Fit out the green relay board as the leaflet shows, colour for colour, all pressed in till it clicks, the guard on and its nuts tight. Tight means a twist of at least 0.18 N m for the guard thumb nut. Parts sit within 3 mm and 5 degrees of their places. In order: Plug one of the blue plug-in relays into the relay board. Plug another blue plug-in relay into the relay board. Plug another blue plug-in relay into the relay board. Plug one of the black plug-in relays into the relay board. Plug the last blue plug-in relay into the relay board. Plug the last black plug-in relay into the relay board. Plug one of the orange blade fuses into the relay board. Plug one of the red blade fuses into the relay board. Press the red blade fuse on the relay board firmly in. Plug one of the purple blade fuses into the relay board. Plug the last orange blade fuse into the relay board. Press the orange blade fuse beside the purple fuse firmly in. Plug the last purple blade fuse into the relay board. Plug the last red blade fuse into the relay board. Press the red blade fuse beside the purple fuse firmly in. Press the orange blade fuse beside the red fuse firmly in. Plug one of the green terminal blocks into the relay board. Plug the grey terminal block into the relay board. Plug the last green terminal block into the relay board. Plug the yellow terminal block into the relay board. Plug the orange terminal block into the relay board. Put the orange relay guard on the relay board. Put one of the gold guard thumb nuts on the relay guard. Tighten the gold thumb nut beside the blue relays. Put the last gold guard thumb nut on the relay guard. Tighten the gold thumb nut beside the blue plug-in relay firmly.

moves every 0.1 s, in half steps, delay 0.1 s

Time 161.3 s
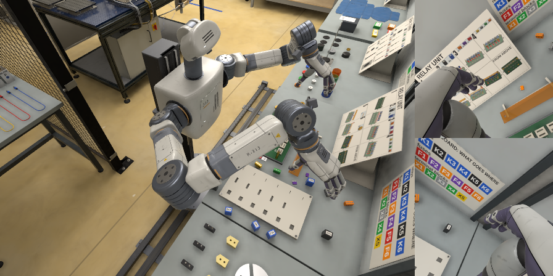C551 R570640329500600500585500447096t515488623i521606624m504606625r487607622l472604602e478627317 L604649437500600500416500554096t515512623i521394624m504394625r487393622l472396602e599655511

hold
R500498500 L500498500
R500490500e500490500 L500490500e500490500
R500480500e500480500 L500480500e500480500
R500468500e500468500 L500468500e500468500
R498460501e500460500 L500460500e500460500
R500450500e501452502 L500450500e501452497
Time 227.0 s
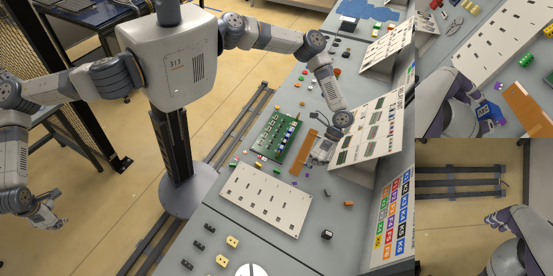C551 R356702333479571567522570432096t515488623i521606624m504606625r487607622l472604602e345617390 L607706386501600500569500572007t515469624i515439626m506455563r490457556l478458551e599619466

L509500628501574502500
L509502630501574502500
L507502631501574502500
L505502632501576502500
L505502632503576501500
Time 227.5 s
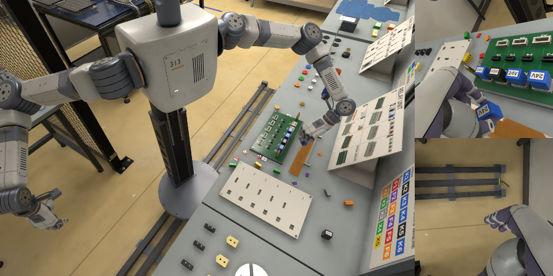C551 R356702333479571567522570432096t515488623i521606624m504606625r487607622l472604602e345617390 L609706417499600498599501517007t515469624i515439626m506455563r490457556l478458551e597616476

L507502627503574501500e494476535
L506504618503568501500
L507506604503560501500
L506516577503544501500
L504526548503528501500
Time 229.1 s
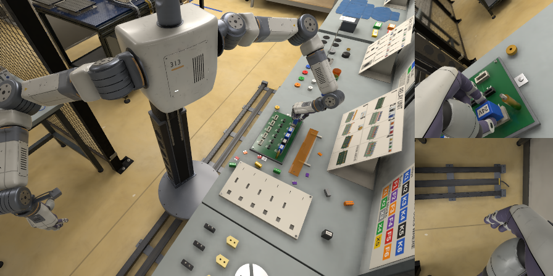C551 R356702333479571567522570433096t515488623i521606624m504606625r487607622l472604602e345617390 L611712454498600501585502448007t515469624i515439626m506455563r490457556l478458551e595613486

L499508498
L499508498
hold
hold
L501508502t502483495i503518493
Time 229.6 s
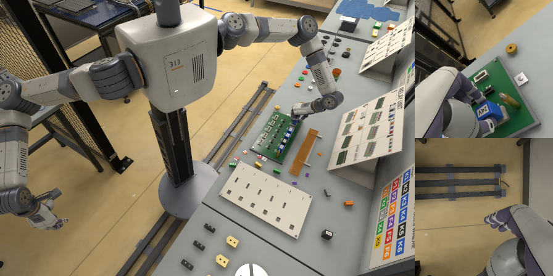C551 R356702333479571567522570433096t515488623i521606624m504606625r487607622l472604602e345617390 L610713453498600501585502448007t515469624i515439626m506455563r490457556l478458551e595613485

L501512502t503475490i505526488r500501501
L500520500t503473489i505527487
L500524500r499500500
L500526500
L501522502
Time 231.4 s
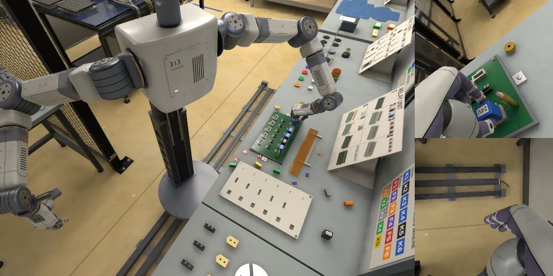C551 R356702333479571567522570432096t515488623i521606624m504606625r487607622l472604602e345617390 L610715454498600501585502448008t515470624i517438625m506455563r489457556l478458551e595614484

Lt500506500i499494500m500501505r500502503l501502502
Lt500504500m500501506r500501503l500501503
Lt500501501i499497500m500500506r500502507l501502505
Lm500500506r500500504l500501503
L500492500m500500505r500500504l501502503
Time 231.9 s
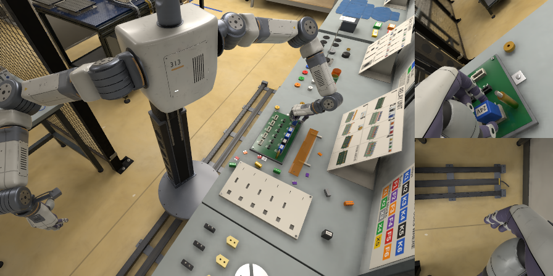C551 R356702333479571567522570432096t515488623i521606624m504606625r487607622l472604602e345617390 L611715454498600501585502448018t515476624i516431625m506456568r490459560l478460554e595615484

L500482500m500501503r500500502l501501503
L500464500m500500502r500500502
L500452500r500500502
L500456500l500500501
L500470500r500501501
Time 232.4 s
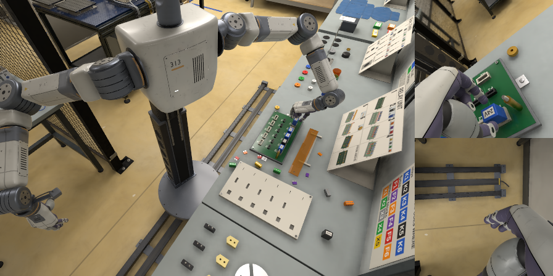C551 R356702333479571567522570432096t515488623i521606624m504606625r487607622l472604602e345617390 L611709454498600501585502448017t515476625i516431625m507456574r490459565l479461558e595612487

hold
L500496500
hold
hold
hold
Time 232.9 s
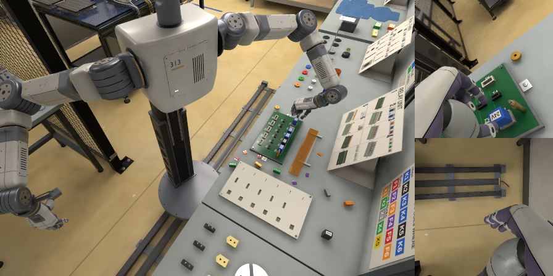C551 R356702333479571567522570432096t515488623i521606624m504606625r487607622l472604602e345617390 L611705454498600501585502448017t515476625i516431625m507456574r490460566l479461559e594610489

hold
B501498496
B504491482
B507481463
B510472448
B513469441
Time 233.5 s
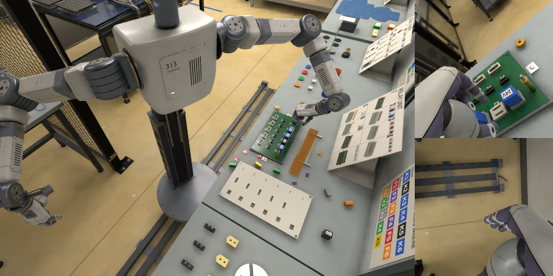C551 R347701337483571568517570431096t515488623i521606624m504606625r487607622l472604602e341617392 L609706439497600501581503441017t515476625i516431625m507456574r490460566l479461559e595610478

B515470443
B513475451
B509484467
B504495486
hold
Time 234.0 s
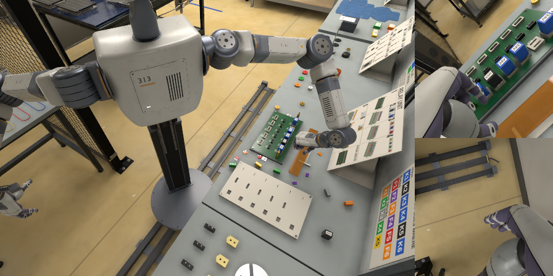C551 R323703345496571570505571429096t515488623i521606624m504606625r487607622l472604602e327617402 L599705399498600502570503428017t515476625i516431625m507456574r490460566l479461559e593610439

hold
hold
hold
hold
hold
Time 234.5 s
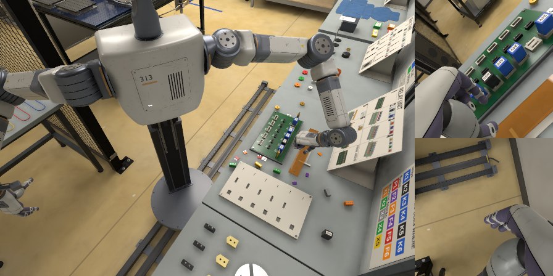C551 R324702345496571570505570429096t515488623i521606624m504606625r487607622l472604602e328617403 L600705401498600502570502429017t515476625i516431625m507456574r490460566l479461559e593610439

hold
hold
L500496500t500503500i499497500
L500490496500498500500
L501492481500490500500
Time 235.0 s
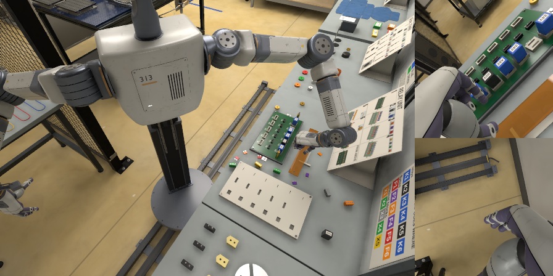C551 R324702345496571570505570429096t515488623i521606624m504606625r487607622l472604602e328617403 L600705400498600502570502429019t515477625i515429625m507456574r490460566l479461559e593610439

L503496464500478500500
L504500438500460500500
L507502414500446500500
L508502395499436498500
L508500388499430498500
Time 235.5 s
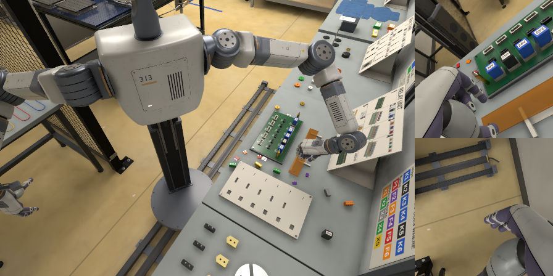C551 R324702345496571570505570429096t515488623i521606624m504606625r487607622l472604602e328617403 L601704387498600501588503452021t515479625i515428625m507456574r490460566l479461559e593613433

L508498383499428498500
L509500381499428498500e495520441
L509500381499428498500e494516444
L510500382499426498500e493514451
L509500381499426498500e490516457
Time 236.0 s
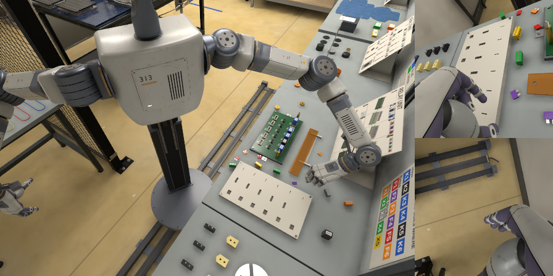C551 R324702345496571570505570429096t515488623i521606624m504606625r487607622l472604602e328617403 L604704358498600501599502511021t515479625i515428625m507456574r490460566l479461559e592619418

L507500381499428498500e490514457
L508502383499428498500e488512458
L510500382498428497500e489508460
L510502387498430497500e488508458
L508508395499434498500e486508455
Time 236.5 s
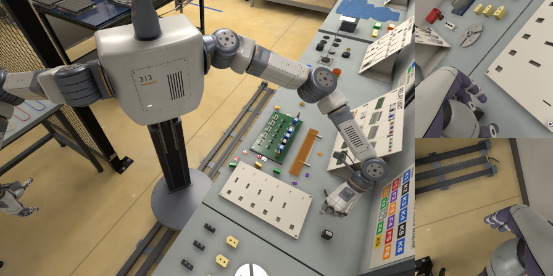C551 R324702345496571570505570429096t515488623i521606624m504606625r487607622l472604602e328617403 L606704329499600500574500567021t515479625i515428625m507456574r490460566l479461559e590622406

L506524416499448498500
L504536441499464498500
L503538469498480497500
L502528487
L503514498499498498500
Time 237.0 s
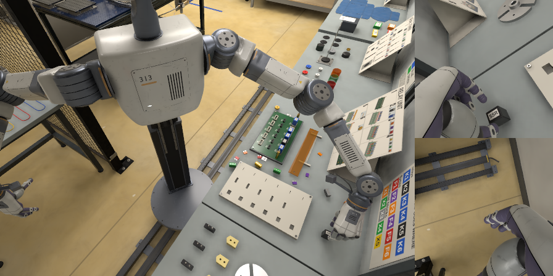C551 R324702345496571570505570429096t515488623i521606624m504606625r487607622l472604602e328617403 L607711313499600500548500588021t515479625i515428625m507456574r490460566l479461559e585626396

L500504500
hold
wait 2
L500502500
L499506498502502499500
L499516498
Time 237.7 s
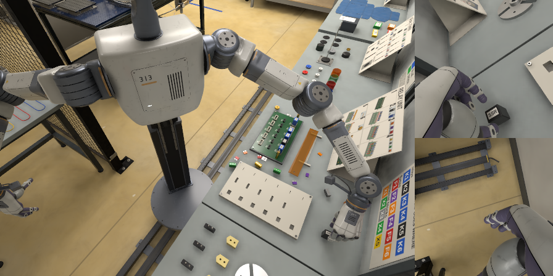C551 R324702345496571570505570429096t515488623i521606624m504606625r487607622l472604602e328617403 L607712313500600500548500588021t515479625i515428625m507456574r490460566l479461559e584628395

L499526498
L500530500
L499530498
L500520500
L500512500
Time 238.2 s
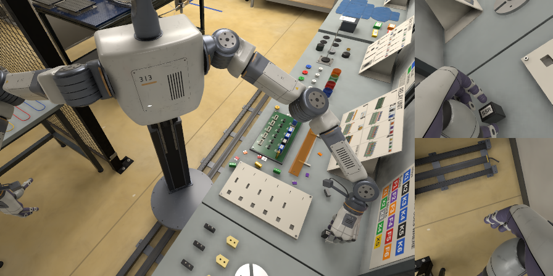C551 R324702345496571570505570429096t515488623i521606624m504606625r487607622l472604602e328617403 L607717313500600500548500588021t515479625i515428625m507456574r490460566l479461559e581632391

hold
L500502500
hold
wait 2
Lt500493500i500505500
hold
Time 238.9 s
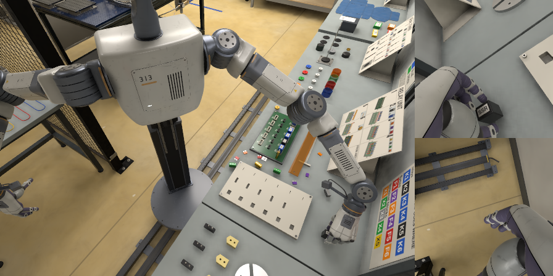C551 R324702345496571570505570429096t515488623i521606624m504606625r487607622l472604602e328617403 L607719313500600501548499588021t515478625i515428625m507456574r490460566l479461559e580633390

Lt500494500i500505500
Lt500495500i500505500
Lt500495500i500505500
Lt500495500i500505500
Lt500499500i500502500
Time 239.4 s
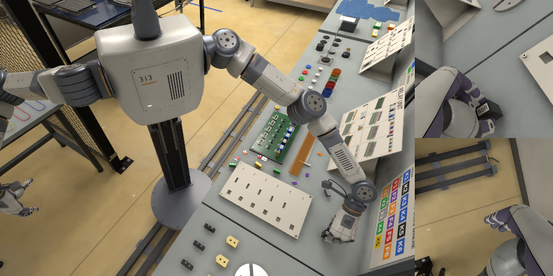C551 R324702345496571570505570429096t515488623i521606624m504606625r487607622l472604602e328617403 L607719313500600501548499588008t515469625i515435626m507456574r490460566l479461559e580633390

Lt501494498i501506498m500500499
Lt501489496i502511496m500500497r500500497l501499498
Lt501485495i502514495
Lm500500497r500500497l501499497
L500494500m500500497r500500497
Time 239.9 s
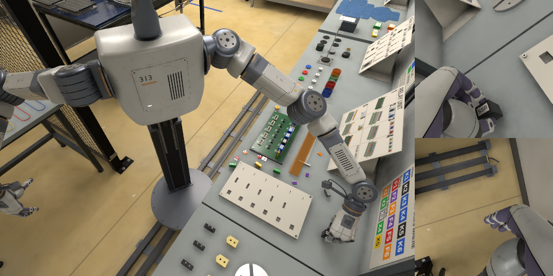C551 R324702345496571570505570429096t515488623i521606624m504606625r487607622l472604602e328617403 L607719313500600501548499588006t515468624i515437625m507456571r490460563l479461557e580633390

L498486501t502486496m500500497l500500498
L500472500m500500497r500500497l500500498
L501464502
L502466499m500500497r500499497l500499498
L500478500
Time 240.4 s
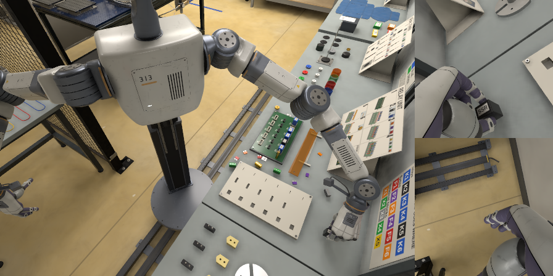C551 R324702345496571570505570429096t515488623i521606624m504606625r487607622l472604602e328617403 L607714313500600501548499588006t515468624i515437625m507456567r490460560l479460554e583630393

L499488498m500500497r500499498l500499498
hold
hold
Lm500499498r500499499l500499499
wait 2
Lr500499499
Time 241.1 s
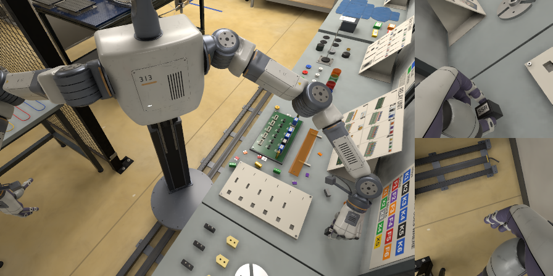C551 R324702345496571570505570429096t515488623i521606624m504606625r487607622l472604602e328617403 L607711313500600501548499588007t515468624i515437625m507455562r490458556l478458551e584628395

hold
L497500499
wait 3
L501496502
L500492500
L500488500
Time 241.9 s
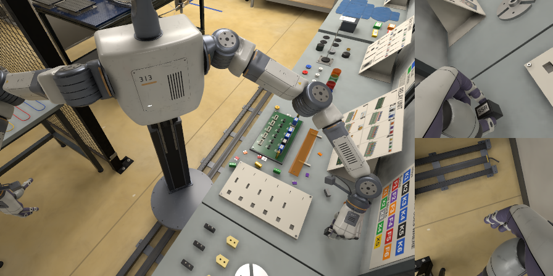C551 R324702345496571570505570429096t515488623i521606624m504606625r487607622l472604602e328617403 L606711313500600501548499588007t515468624i515437625m507455562r490457556l478458551e584628395

L500488500
L500490500
hold
hold
hold
B499502499
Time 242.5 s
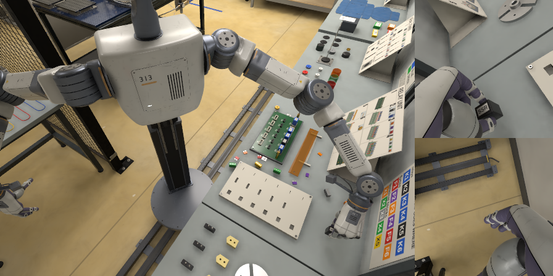C551 R324702345496571570505570429096t515488623i521606624m504606625r487607622l472604602e328617403 L606709313500600501548499588007t515468624i515437625m507455562r490457556l478458551e585626396

B495507497
B489515494
B484524490
B478532486
B473539484
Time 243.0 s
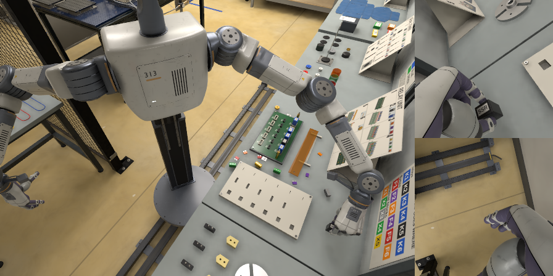C551 R327703356497571571503571429096t515488623i521606624m504606625r487607622l472604602e331617411 L609709317500600501550499586007t515468624i515437625m507455562r490457556l478458551e589626400

B469544482
L501500502 B464548479
B461550477
B459553476
B457553476
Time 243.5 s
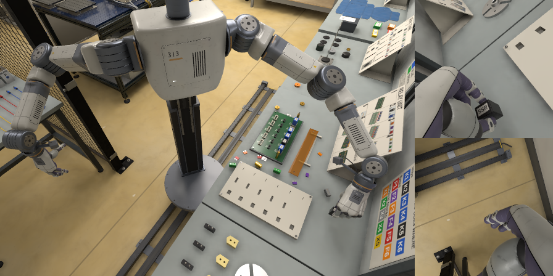C551 R339702393503571570498570429096t515488623i521606624m504606625r487607622l472604602e346617445 L617709332500600501557499582007t515468624i515437625m507455562r490457556l478458551e602626415

B455552477
B456550477
B457547478
B460543479
B464538482
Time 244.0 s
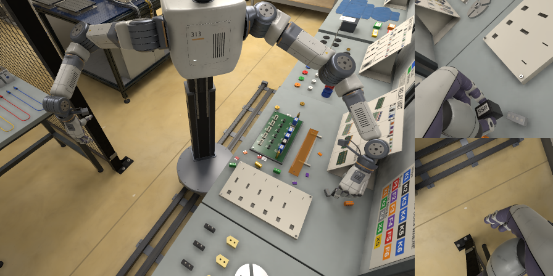C551 R354702435509571570492570429096t515488623i521606624m504606625r487607622l472604602e366617487 L625709351500600500564500577007t515468624i515437625m507455562r490457556l478458551e618626435

B467532484
B472526486
B479520490
B486513493
B494506497
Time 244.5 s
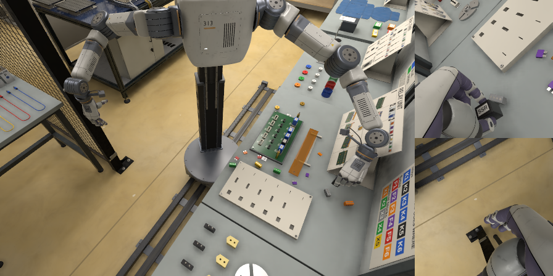C551 R363702461512571569488570430096t515488623i521606624m504606625r487607622l472604602e379617514 L630709363500600500568500574007t515468624i515437625m507455562r490457556l478458551e628626447

hold
hold
hold
hold
hold
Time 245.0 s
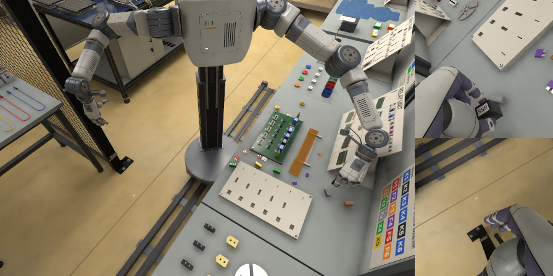C551 R364702461513571569488571430096t515488623i521606624m504606625r487607622l472604602e380617516 L630709362500600501568499573007t515468624i515437625m507455562r490457556l478458551e629626448

hold
hold
hold
hold
hold
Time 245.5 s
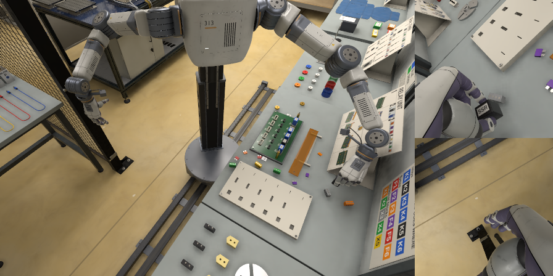C551 R364702461513571569488570430096t515488623i521606624m504606625r487607622l472604602e381617516 L630709363500600501568499574007t515468624i515437625m507455562r490457556l478458551e629626448

L498490505500502500500
L495480516500508500500
L489466538500520500500
L480458564500532500500
L473466591500544500500
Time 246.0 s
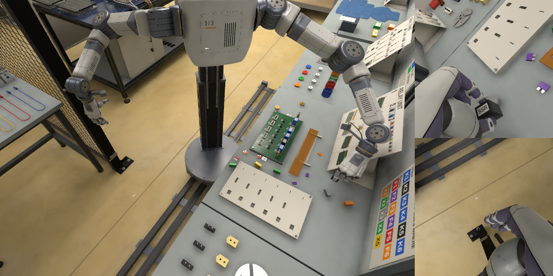C551 R364702461513571569488570430096t515488623i521606624m504606625r487607622l472604602e381617516 L629705367501600500574499567007t515468624i515437625m507455562r490457556l478458551e633624452

L466480611501554502500e540474567
L462496624501560502500e534478566
L462500624501560502500e529480564
L462502629502562503500e523484563
L461500627502562503500e520480560
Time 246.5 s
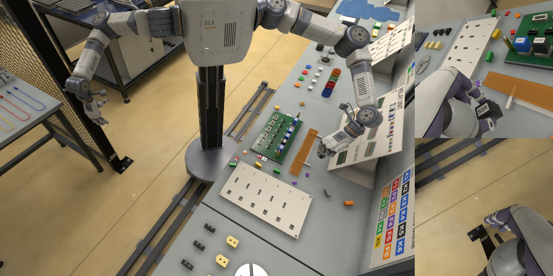C551 R364702461513571569488570430096t515488623i521606624m504606625r487607622l472604602e381617516 L620701395501600500596499527007t515468624i515437625m507455562r490457556l478458551e642617469

L463502626501562502500e516482553
L464502628501562502500e514480554
L464502625503560501500e511480549
L464500621503560501500e509480545
L464504612503556501500e506486536
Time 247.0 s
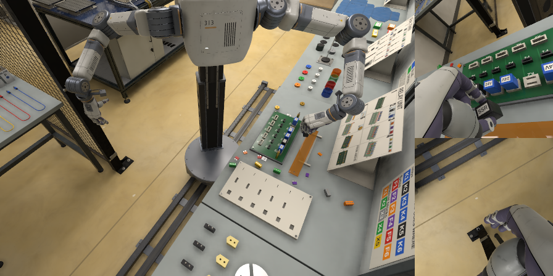C551 R364702462513571569488570430096t515488623i521606624m504606625r487607622l472604602e381617516 L611701425500600500597500476007t515468624i515437625m507455562r490457556l478458551e646612483

L469510600503550501500e504490528
L478524572503536501500
L488536544501522502500
L495546519
L497542506
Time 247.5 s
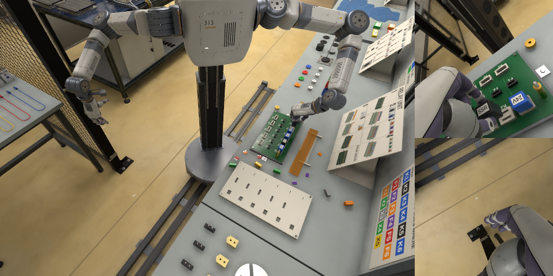C551 R364702462513571569488570430096t515488623i521606624m504606625r487607622l472604602e381617516 L605706444500600500585500447007t515468624i515437625m507455562r490457556l478458551e647611489

L498530501
L500518500
hold
hold
hold
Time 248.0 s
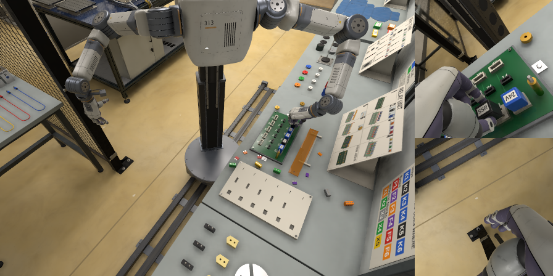C551 R364702462513571569488570430096t515488623i521606624m504606625r487607622l472604602e381617516 L605712444499600500585501447007t515468624i515437625m507455562r490457556l478458551e646614487

L499504503503502501500
L499506503
L499510503
L500510500
L500510500
L500508500
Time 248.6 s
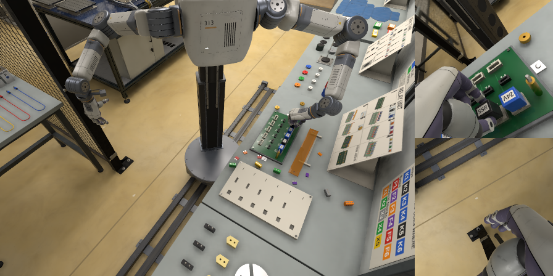C551 R364702461513571569488570430096t515488623i521606624m504606625r487607622l472604602e381617516 L605713445499600502584502446007t515468624i515437625m507455562r490457556l478458551e646615486

hold
hold
L501508502t502482494i503516495m500500501
L501512502t503474490i505524491
L501520502t503472489i505525490
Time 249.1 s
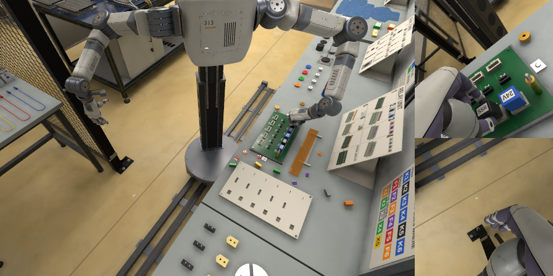C551 R364702462513571569488570430096t515488623i521606624m504606625r487607622l472604602e381617516 L605714444499600502584502446007t515468624i515438625m507455562r490457556l478458551e646615485

L499526503i500526489
L501528506
L501526502
hold
hold
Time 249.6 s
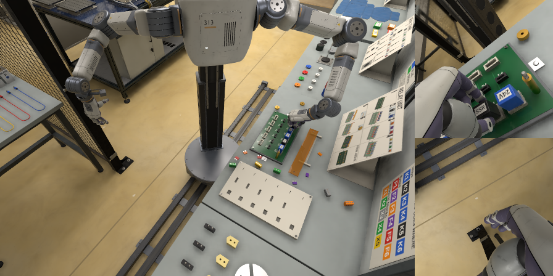C551 R364702462513571569488570430096t515488623i521606624m504606625r487607622l472604602e381617516 L605716445499600501584501446006t513467624i515438625m507455563r490457556l478458551e646616485

L499514498
L499510498
L499506498
L497502499
L497502499
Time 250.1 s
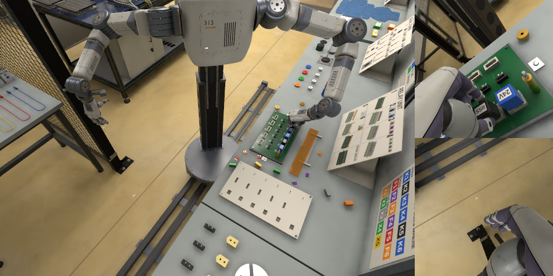C551 R364702462513571569488570430096t515488623i521606624m504606625r487607622l472604602e381617516 L605716445499600502584502446006t513467624i515438625m507455563r490457556l478458551e646616485

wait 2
Lt502486496i502514496
Lt500499500i500501500
Lt500502500i500498500
Lt500504500i500496500
Lt501507500i500493500m500500502r500501502l500501501
Lt501507500m500499504r500503503l501502505
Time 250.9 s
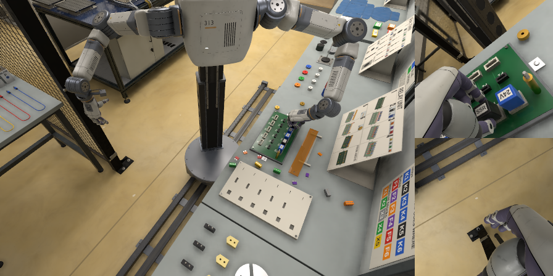C551 R364702462513571569488570430096t515488623i521606624m504606625r487607622l472604602e381617516 L605716445499600502584502446011t513471624i516436625m507455563r490457556l478458551e646616485

Lt501503500i499498500m499502508r500502506l500501503
Lm499502508r500501504l501502504
L502496499t501499500m500502505l501502503
L502488499m500500502r500500502l501501503
L499472498m500499502r500500502
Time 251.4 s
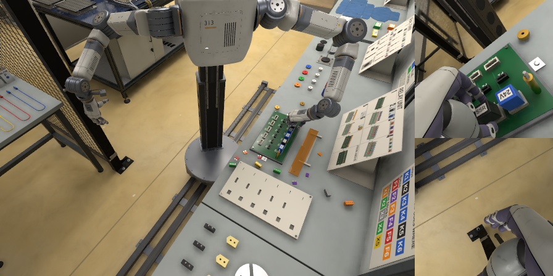C551 R364702462513571569488570430096t515488623i521606624m504606625r487607622l472604602e381617516 L605716445499600502584502446017t514476624i515430625m506457572r490460562l479461556e646616485

L497454499r500500502l500500502
L484448493500494500500r500500502
L467458482500486500500r500500502
L440476467500476500500
L416492453500468500500e495514471
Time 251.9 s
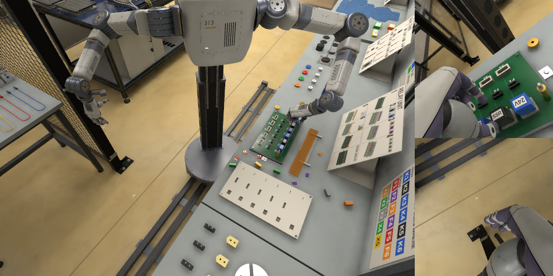C551 R364702462513571569488570430096t515488623i521606624m504606625r487607622l472604602e381617516 L602706443499600501586501450017t515476624i515431625m506456574r490460565l479462559e647613488

L398500445498460501500e491518455
L389502441498458501500e488524450
L388500439499456498500
L385500438499454498500
L388500439498454501500
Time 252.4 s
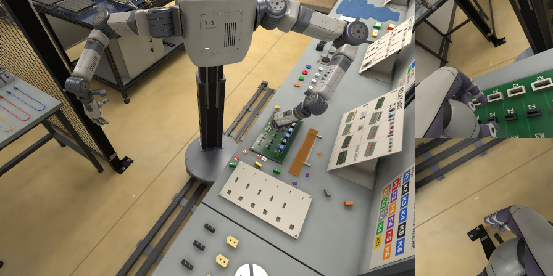C551 R364702461513571569488570430096t515488623i521606624m504606625r487607622l472604602e381617516 L578706430500600501598501479017t515476624i515431625m506456574r490460566l479462559e644618477

L388502439498456501500
L389514441498456501500
L393534443497458499500
L409552452497466499500
L435560465497476499500e453550457
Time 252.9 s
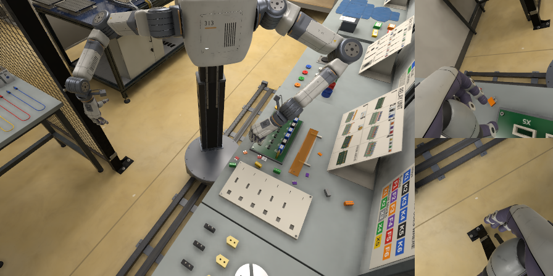C551 R364702462513571569488570430096t515488623i521606624m504606625r487607622l472604602e381617516 L551708415500600501599500517017t515476624i515431625m506456574r490460566l479462559e636628461

L463552479498484501500e467536477
L484538493e482522492
L497520499
hold
hold
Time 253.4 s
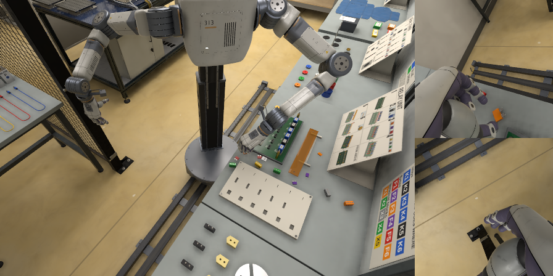C551 R364702462513571569488570430096t515488623i521606624m504606625r487607622l472604602e381617516 L542719410500600500596500528017t515476624i515431625m506456574r490460566l479461559e628636455

hold
L500504500t500499500i500501500
L500510500t500494499i501505499m500500499l500499500
L500518500t500499500i500501500m500500501
L500524500m500500501
L500522500499500498500
